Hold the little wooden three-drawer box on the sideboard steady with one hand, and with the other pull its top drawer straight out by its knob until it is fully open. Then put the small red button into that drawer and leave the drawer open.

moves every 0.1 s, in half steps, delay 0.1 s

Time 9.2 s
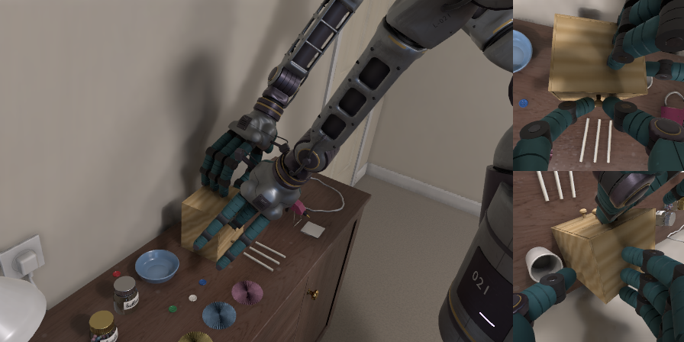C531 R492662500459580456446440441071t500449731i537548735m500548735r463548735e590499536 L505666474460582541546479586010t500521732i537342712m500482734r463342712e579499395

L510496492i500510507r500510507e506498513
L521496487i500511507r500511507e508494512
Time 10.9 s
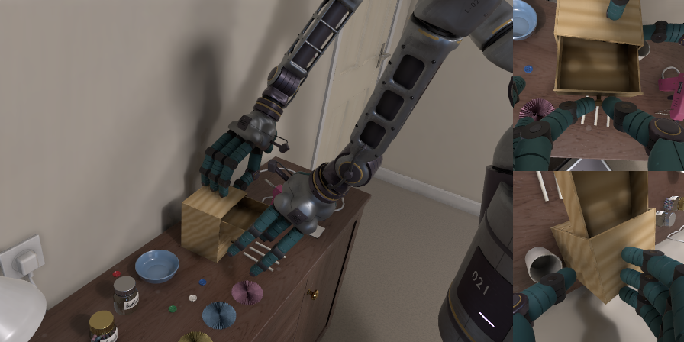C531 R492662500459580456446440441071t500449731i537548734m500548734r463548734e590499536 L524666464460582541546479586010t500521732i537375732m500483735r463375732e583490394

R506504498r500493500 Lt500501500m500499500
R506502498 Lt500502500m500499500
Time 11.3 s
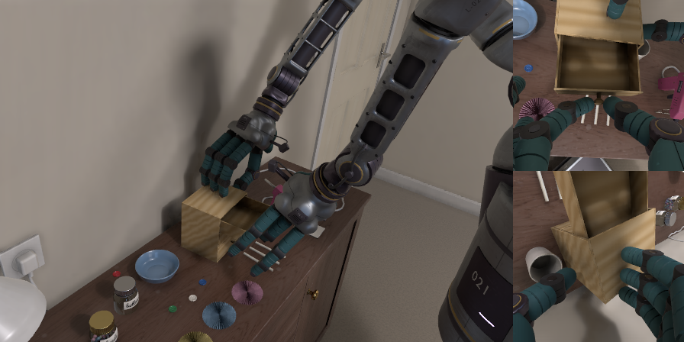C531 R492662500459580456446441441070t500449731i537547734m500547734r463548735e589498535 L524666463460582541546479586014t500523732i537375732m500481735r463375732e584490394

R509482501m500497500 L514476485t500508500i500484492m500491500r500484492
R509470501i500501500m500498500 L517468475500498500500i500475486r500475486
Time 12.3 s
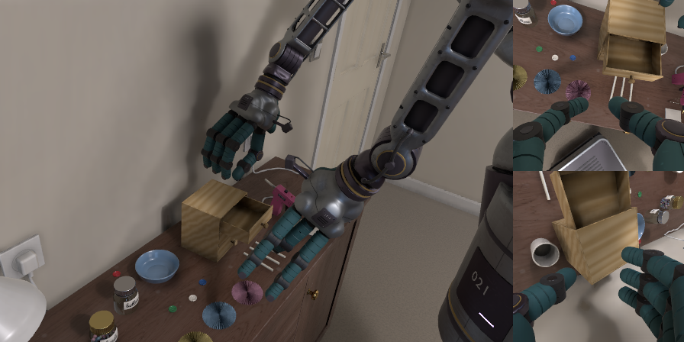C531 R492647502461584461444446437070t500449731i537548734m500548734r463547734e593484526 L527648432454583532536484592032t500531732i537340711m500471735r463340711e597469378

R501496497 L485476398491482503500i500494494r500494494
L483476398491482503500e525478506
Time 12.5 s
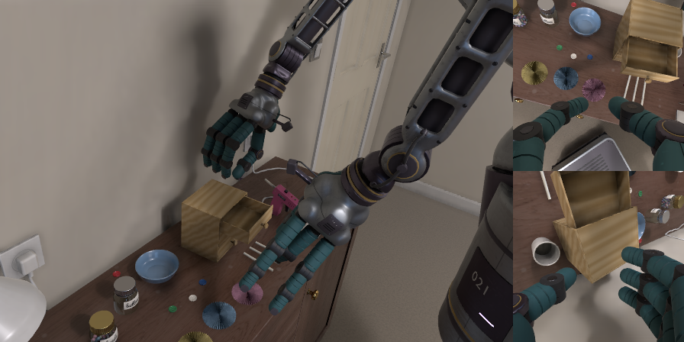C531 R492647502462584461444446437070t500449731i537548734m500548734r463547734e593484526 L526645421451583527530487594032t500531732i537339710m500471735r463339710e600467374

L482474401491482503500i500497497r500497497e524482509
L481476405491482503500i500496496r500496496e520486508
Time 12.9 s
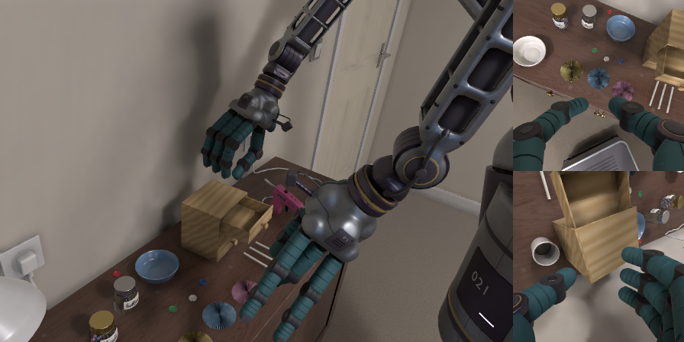C531 R492647502462584461444446437070t500449731i537548734m500548734r463547734e593484525 L522641403448583518521491597032t500531732i537341711m500471735r463341711e603463372

L491488453494490502500i500496496r500496496
L494490470i500496496r500496496
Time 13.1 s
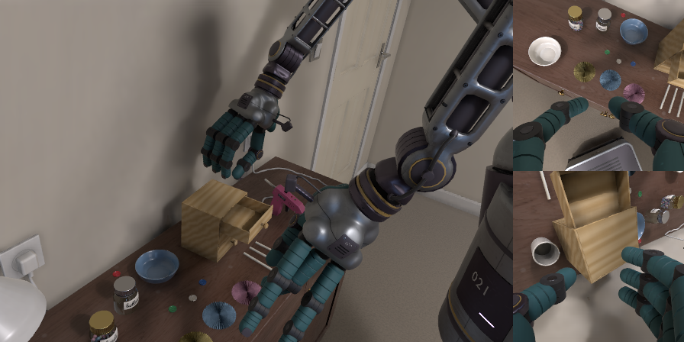C531 R492647502462584461444446437070t500449731i537548734m500548734r463547734e593484526 L520639395446583515517494598032t500531732i537342712m500471735r463342712e605462371

L497494486496496501500i500496496r500496496
L501496496i500496496r500496496
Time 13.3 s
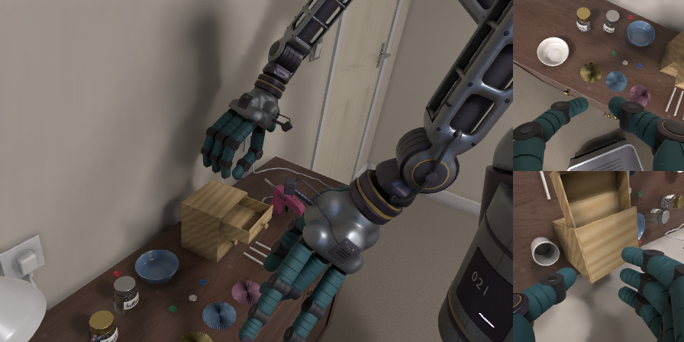C531 R492647502462584461444446437070t500449731i537548734m500548734r463547734e593484526 L519638391446583512514495599032t500531732i537343713m500471735r463343713e606461371

Li500496496r500496496
Li500492492r500492492
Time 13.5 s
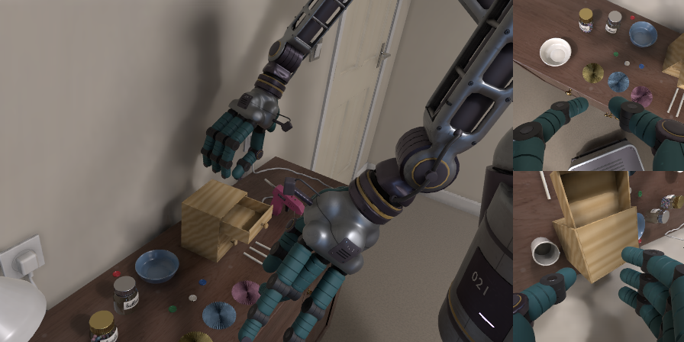C531 R492647502462584461444446437070t500449731i537548734m500548734r463547734e593484526 L519638391446583512514495599032t500531732i537345714m500471735r463345714e606461372

Rt500500501i500501500r500502501
Rt500490504i500516503m500510503r500519504
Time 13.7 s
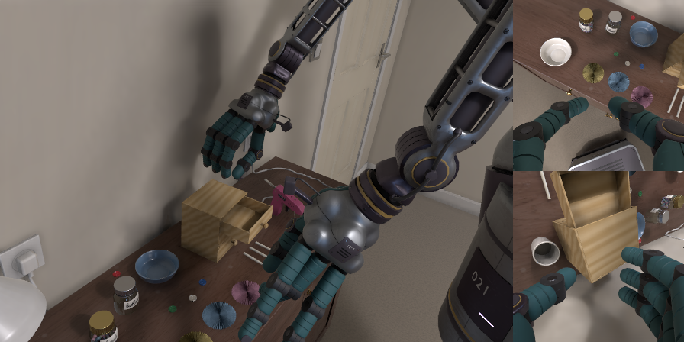C531 R492647502462584461444446437070t500449731i537548734m500548734r463547734e593484526 L519638391446583511514496599032t500531732i537345714m500471735r463345714e606461372

Rt500471507i500549503m500532506r500554503
Rt500446503i500584490m500554503r500584490 Li500492493r500492493
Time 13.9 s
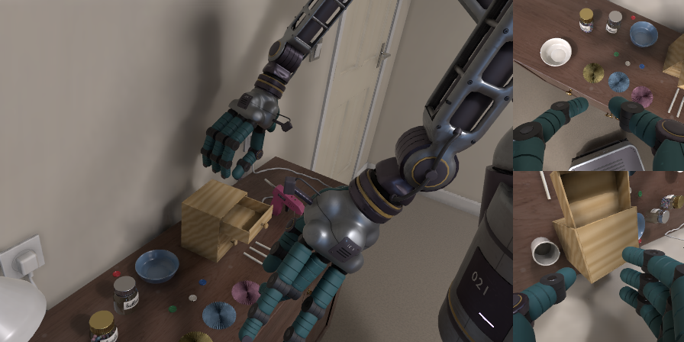C531 R492647502462584461444446437075t500447733i537552736m500550735r463553736e593484526 L519638391446583511514496599032t500531732i537344714m500471735r463344714e606461372

Rt500446498i500594469m500554497r500587472
Rt500463495i500562471m500536494r500552477 Li500496496r500496496
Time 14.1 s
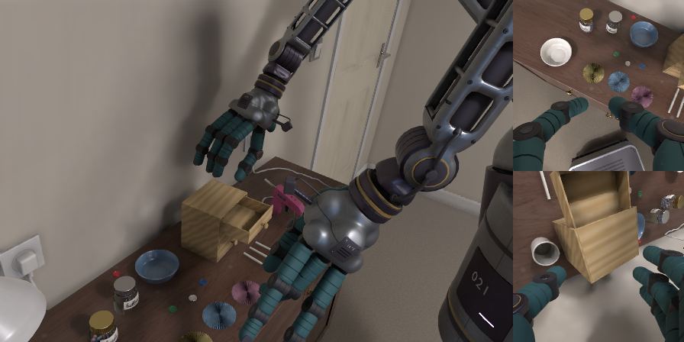C531 R492647502462584461444445437153t500410738i537618733m500592740r463620733e593484526 L519638391446583511514496599032t500531732i537342712m500471735r463342712e606461373

Rt500481495r500522486 Li500494495r500494495
Rt500489496i500509493r500513489 Li500494494r500494494
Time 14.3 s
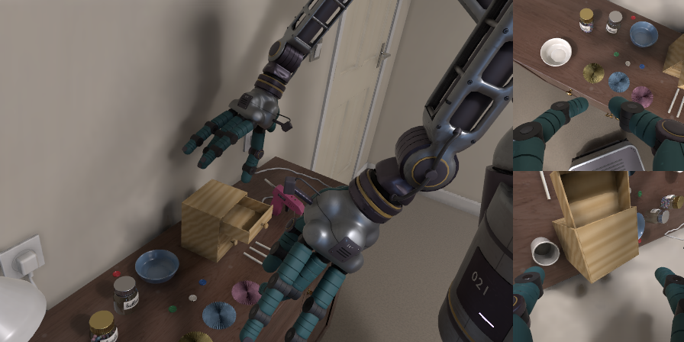C531 R492647502462584461444445437193t500390736i537655714m500612737r463651717e593484526 L519638391446583511514496599032t500531732i537340711m500471735r463340711e606461373

Rt500492497 Li500494494r500494494
Rt500496499r500507494 Li500494495r500494495
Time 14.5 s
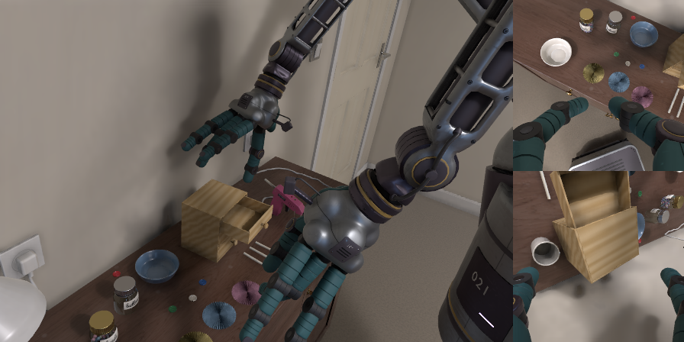C531 R492647502462584461444446437202t500383733i537664707m500616735r463660710e593484526 L519638391446583511514496599032t500531732i537340710m500471735r463340710e606461373

R499492496502500499500
R496490493t500504500m500497500
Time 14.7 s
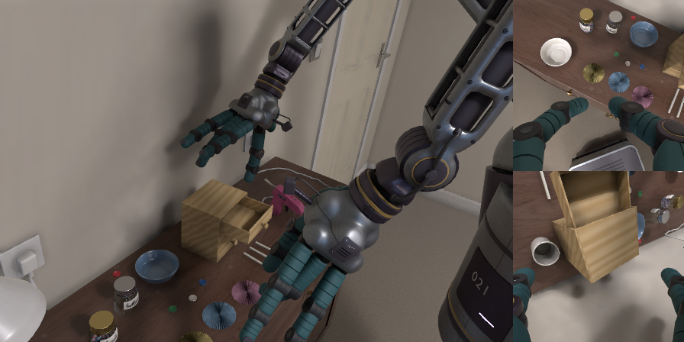C531 R492647502462584461444446437202t500380732i537664707m500617735r463663707e593484526 L519638391446583511514496599032t500531732i537340711m500471735r463340711e606461373

R488484489504500501500t500510500m500492500 Li500498498r500498498
R483480487506500500500t500511500m500489500e482490472
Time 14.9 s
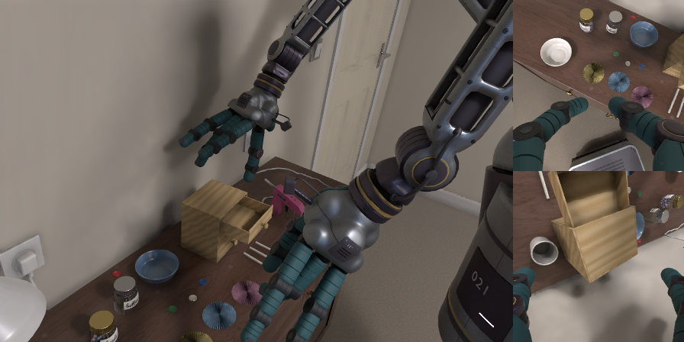C531 R491646502462584462444446437202t500383732i537664707m500614735r463664706e592483524 L519638391445583511514496599032t500531732i537336707m500471735r463336707e606461373

R475474481509500501500t500510499m500490499e479484461 Li500499499r500499499
R468470475511500501500t500508499m500490499 Li500497497r500497497
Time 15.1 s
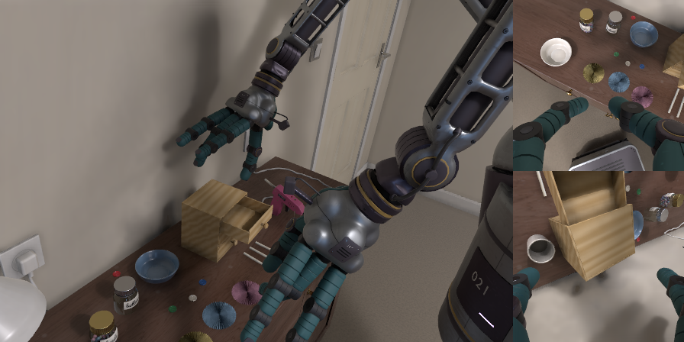C531 R489644500462585464444448436187t500391732i537664707m500606735r463664706e591481520 L519638391445583511514496599032t500531732i537338709m500471735r463338709e606461373

R466468473513502502500t500506500m500489500
R465466471513502502500t500506500m500488500
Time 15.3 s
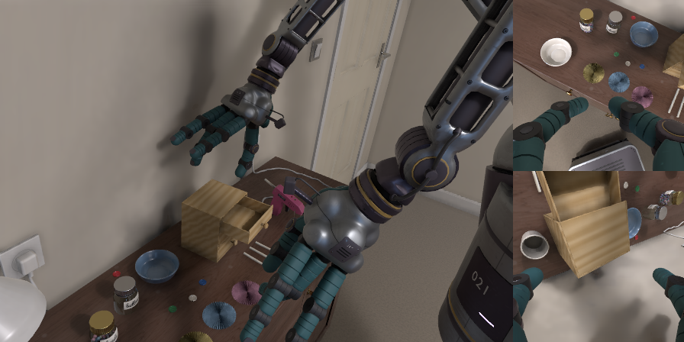C531 R486642498461586466445449434178t500395732i537664707m500601735r463664706e590480518 L519638391446583511514496599032t500531732i537338709m500471735r463338709e606461373

R465468470514502504500t500507500m500488500
R464472468516502503500t500508500m500488500
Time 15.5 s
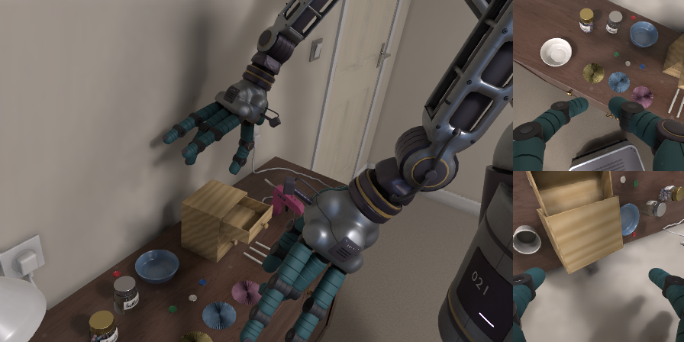C531 R482639496460587470444452433167t500398732i537664707m500593735r463664706e588477512 L519638391446583511514496599032t500531732i537338709m500471735r463338709e606461373

R465474465516502505500t500508500m500488500
R465476463518502504500t500508499m500488500
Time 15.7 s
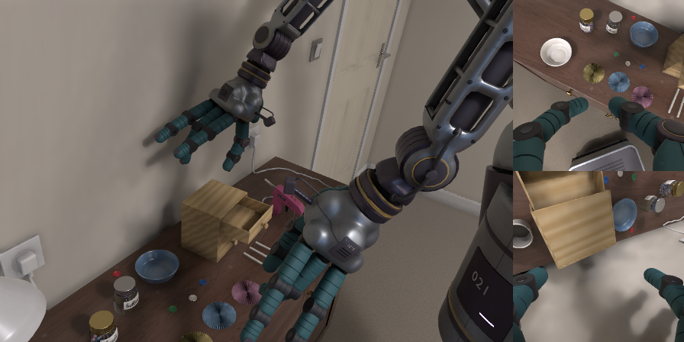C531 R478636493459588475444454431155t500403732i537664707m500586735r463664706e587475507 L519638391445583511514496599032t500531732i537338709m500471735r463338709e606461373

R465480463519500506500t500508499m500488500
R464482461517500507500t500509500m500488500
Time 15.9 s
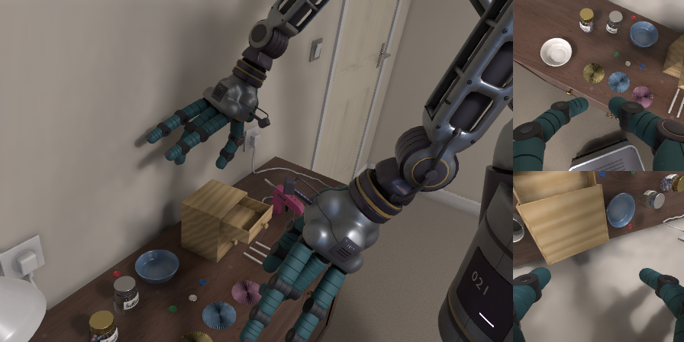C531 R473634489457588480445458428142t500408732i537664707m500578734r463664706e585473500 L519638391446583511514496599032t500531732i537338709m500471735r463338709e606461373

R466488461516500505500t500509500m500488500
R468492460516498505500t500510500m500488500
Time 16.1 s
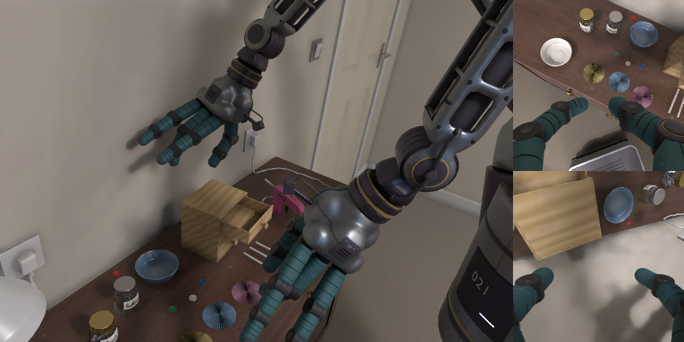C531 R468632485455588487446461425127t500414732i537664707m500569734r463664706e581471489 L519638391446583511514496599032t500531732i537338709m500471735r463338709e606461373

R467498456515498506500t500511500m500488500
R467502458513496506500t500511500m500488500
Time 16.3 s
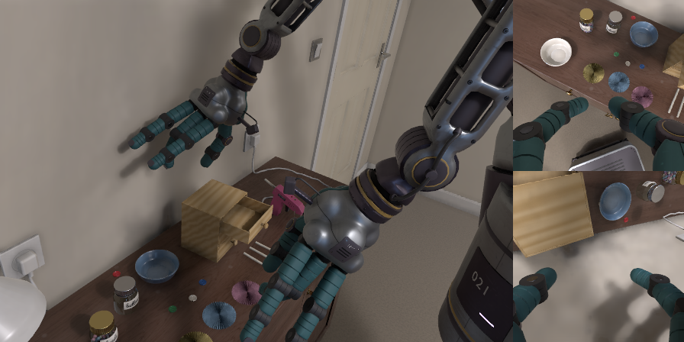C531 R465632481454588490447464423117t500418732i537664707m500563734r463664706e580471485 L519638391446583511514496599032t500531732i537338709m500471735r463338709e606461373

R470510459509496503500t500510500m500488497
R472514461509494501500t500509500m500488490
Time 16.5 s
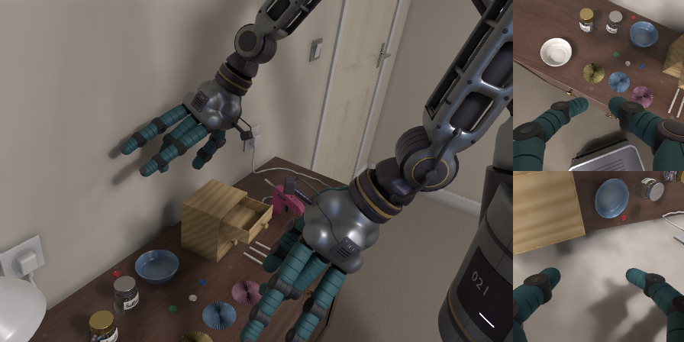C531 R461632477453588493448466421103t500424732i537664707m500556735r463664706e577472479 L519638391446583511514496599032t500531732i537338709m500471735r463338709e606461373

R474520460508494499500t500512500m500489484
R473522463506494500500t500512500m500488480
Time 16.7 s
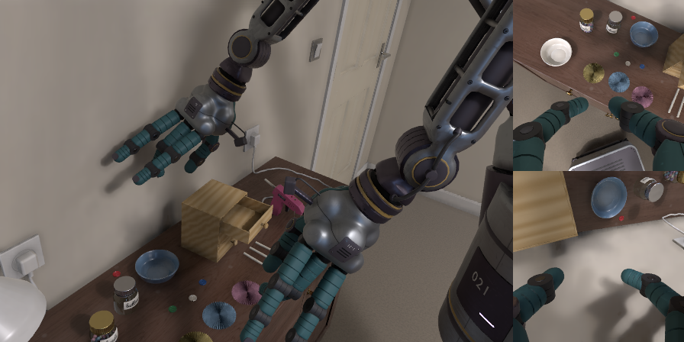C531 R458634473453588494450468419088t500430732i537664707m500546730r463664706e574474474 L519638391445583511514496599032t500531732i537338709m500471735r463338709e606461373

R475526464506494498500t500512500m500489487
R476528466505494496500t500512499m500490494
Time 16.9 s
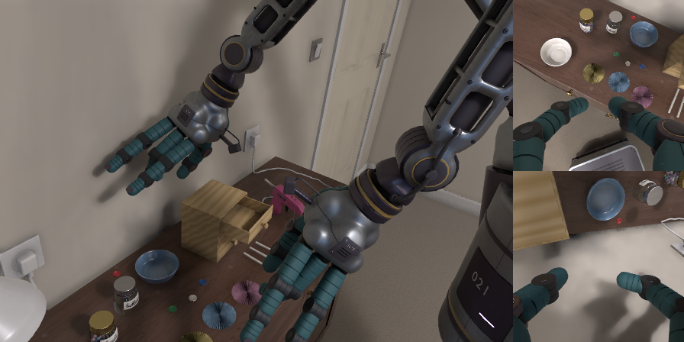C531 R454638468454589495452471417069t500439732i537664707m500536714r463664706e568478466 L519638391445583511514496599032t500531732i537338709m500471735r463338709e606461373

R476530466503494495500t500512492m500493499
R477532468502494493500t500512485m500494499
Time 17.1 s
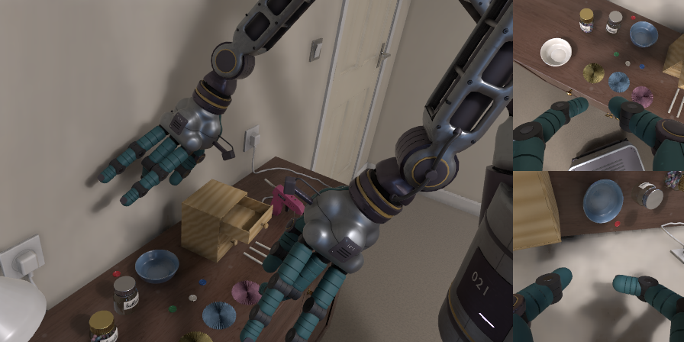C531 R451642464456590495454473416056t500446731i537664707m500530711r463664706e565482462 L519638391445583511514496599032t500531732i537338709m500471735r463338709e606461373

R478534472502494493500t500511481e461550454
R478534472504496492500t500511483e463552453
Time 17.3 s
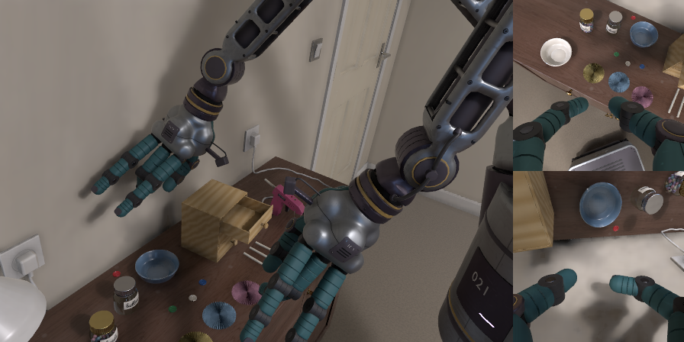C531 R449646461460591495455475414044t500455721i537664707m500527711r463664706e561487457 L519638391445583511514496599032t500531732i537338709m500471735r463338709e606461373

R478534472504496492500t500509490e466556461
R478534472504496492500t500507496e467558463
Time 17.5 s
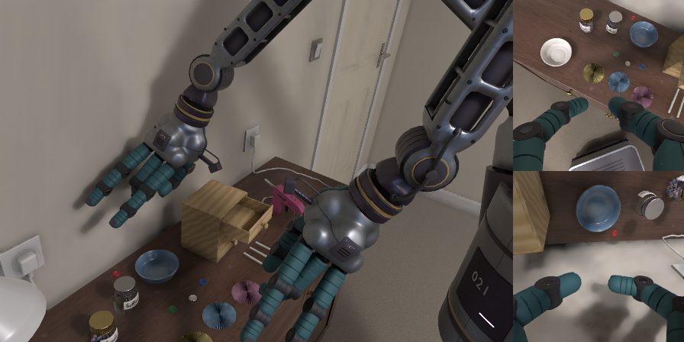C531 R446650458463593496455478413035t500463710i537664707m500526711r463664706e558492453 L519638391445583511514496599032t500531732i537338709m500471735r463338709e606461373

R479536473502496493500t500505500e467560465
R477536476504496492500t500504501e467564465
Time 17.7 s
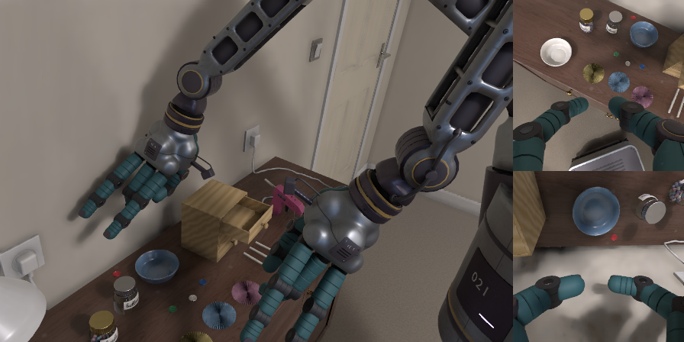C531 R444654456466594496456480413032t500466707i537664707m500526711r463664706e556495451 L519638391446583511514496599032t500531732i537338709m500471735r463338709e606461373

R477538476504498492500t500500502e468568468
R477538476504498494500t500503500e469570470
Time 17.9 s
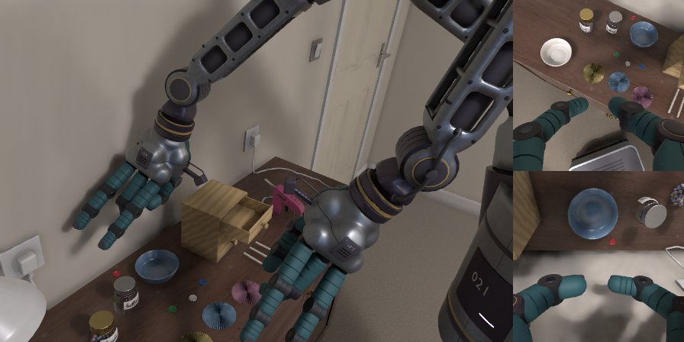C531 R442658454470595496456483412030t500468707i537664707m500526711r463664706e553501447 L519638391445583511514496599032t500531732i537338709m500471735r463338709e606461373

R477538476503498495500t500503500e472570473
R478538478503498495500
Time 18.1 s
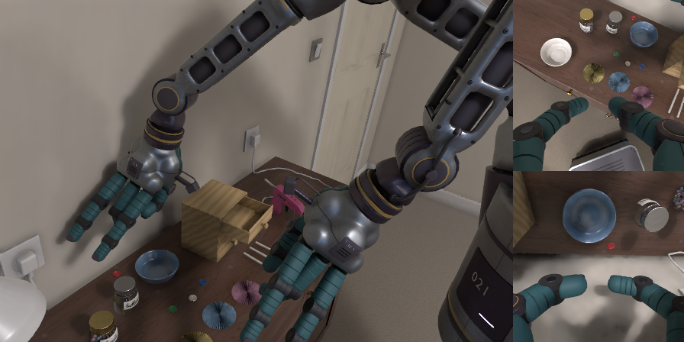C531 R438664451474597498457486411029t500469708i537664707m500526711r463664706e548512443 L519638391445583511514496599032t500531732i537338709m500471735r463338709e606461373

R478540478503498497500
R478540478503498497500
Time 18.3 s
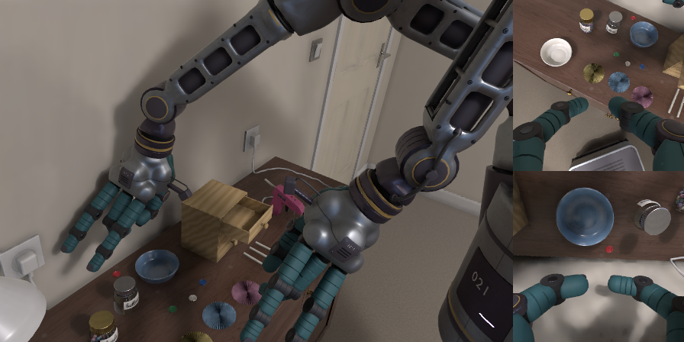C531 R436667449477597498457488411027t500471708i537664707m500526711r463664706e547516441 L519638391445583511514496599032t500531732i537338709m500471735r463338709e606461373

R478538478503498497500
R477536480503498497500
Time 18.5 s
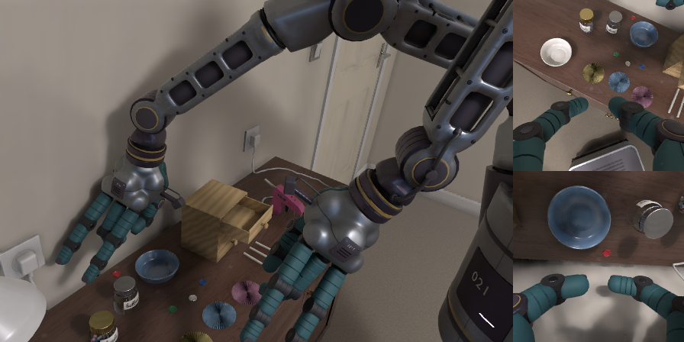C531 R434672447479598499457490410027t500471708i537664707m500526711r463664706e545523439 L519638391445583511514496599032t500531732i537338709m500471735r463338709e606461373

R482532485
R487524487501498502500
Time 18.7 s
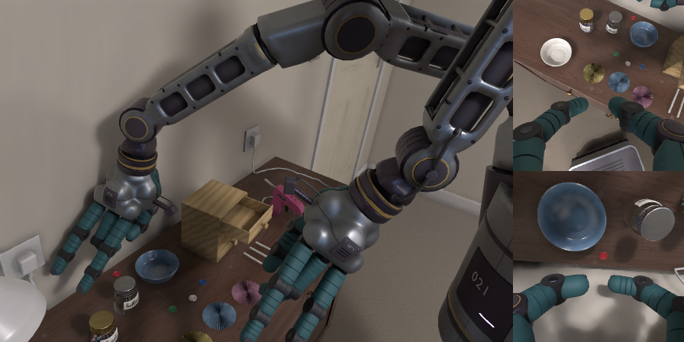C531 R431677445482598501457493410027t500471708i537664707m500526711r463664706e543532438 L519638391445583511514496599032t500531732i537338709m500471735r463338709e606461373

R492512490
R496504493501500502500
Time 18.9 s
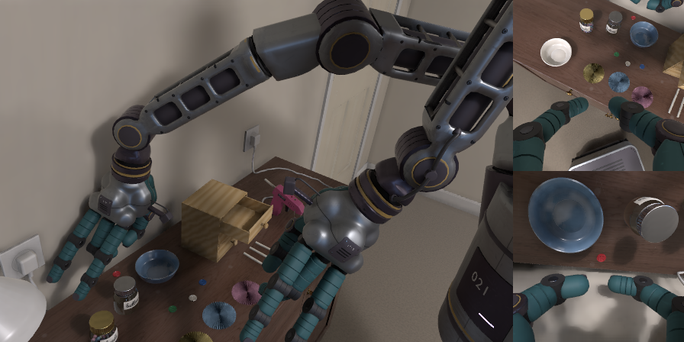C531 R430680444482598501458493410027t500471708i537664707m500526711r463664706e542537438 L519638391445583511514496599032t500531732i537338709m500471735r463338709e606461373

R499500496
R501498497
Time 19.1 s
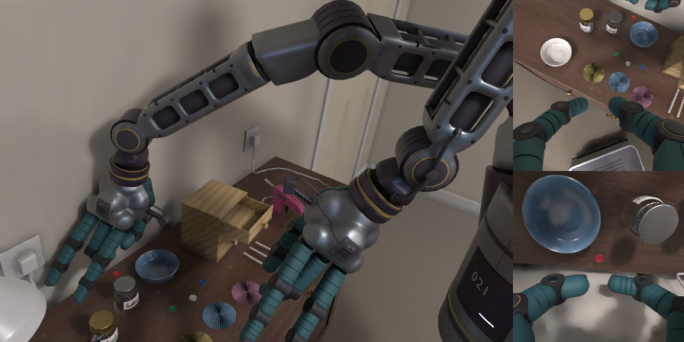C531 R429681443482598501458494410027t500471708i537664707m500526711r463664706e542539438 L519638391445583511514496599032t500531732i537338709m500471735r463338709e606461373

hold
hold
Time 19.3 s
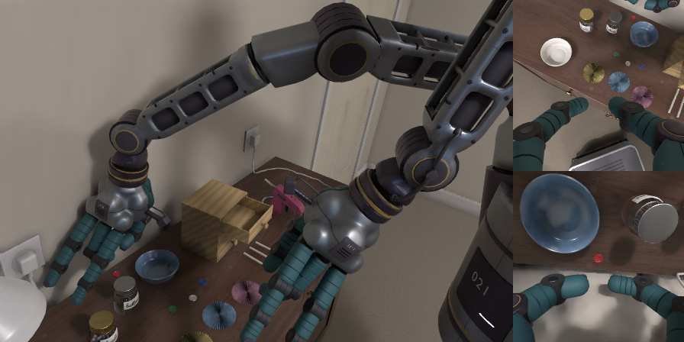C531 R429681443482598501458494410027t500471708i537664707m500526711r463664706e542539437 L519638391445583511514496599032t500531732i537338709m500471735r463338709e606461373

R501496497
R501500496499498498500
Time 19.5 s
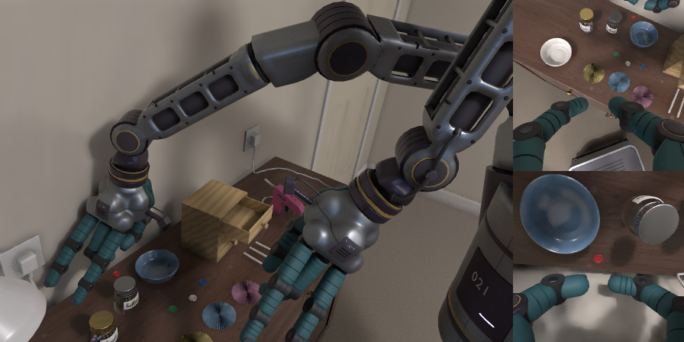C531 R429682443482598501458493410027t500471708i537664707m500526711r463664706e542539437 L519638391446583511514496599032t500531732i537338709m500471735r463338709e606461373

R503510495499498496500
R503520495497498497500
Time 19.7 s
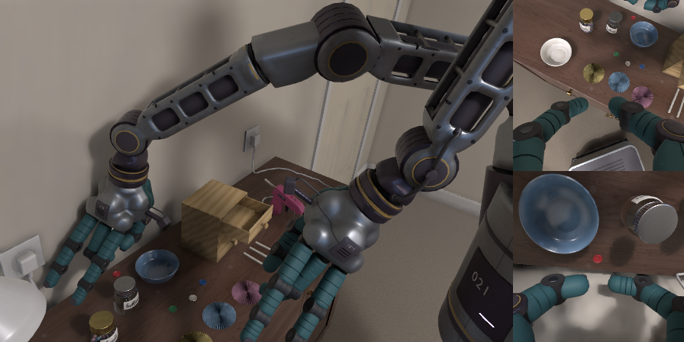C531 R428682442483599501458494409027t500471708i537664707m500526711r463664706e541542438 L519638391445583511514496599032t500531732i537338709m500471735r463338709e606461373

R500534494497498499500
R499542496
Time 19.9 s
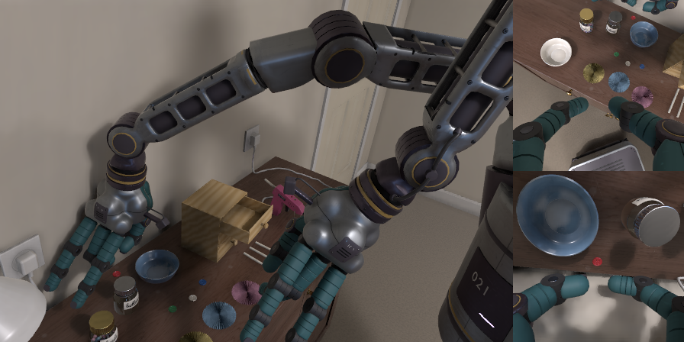C531 R429684442484599500459493409027t500471708i537664707m500526711r463664706e541544439 L519638391445583511514496599032t500531732i537338709m500471735r463338709e606461373

R499544498500498500500
R497538499
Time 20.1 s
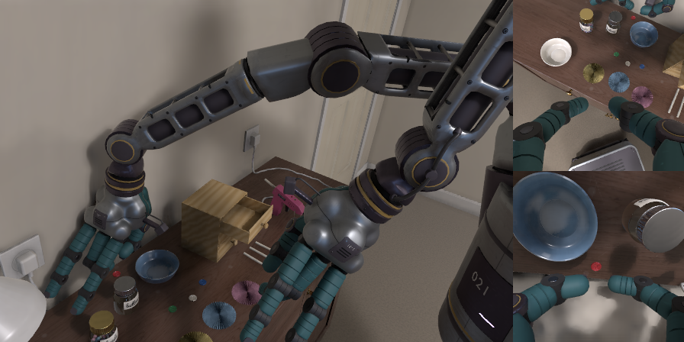C531 R428689442485599500459494409027t500471708i537664707m500526711r463664706e540549440 L519638391445583511514496599032t500531732i537338709m500471735r463338709e606461373

R499530498
R503524497
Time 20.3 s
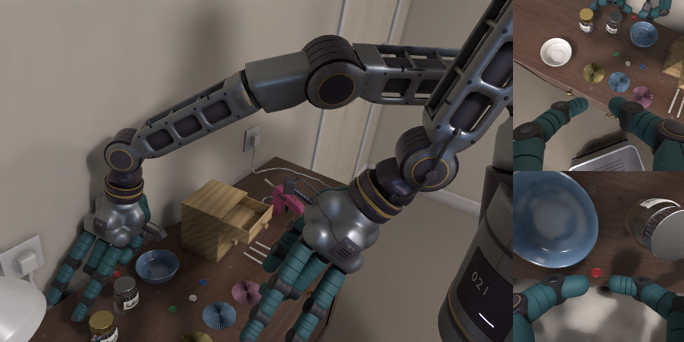C531 R427695442486599500460494409027t500471708i537664707m500526711r463664706e540557441 L519638391445583511514496599032t500531732i537338709m500471735r463338709e606461373

R501514497
R502510499
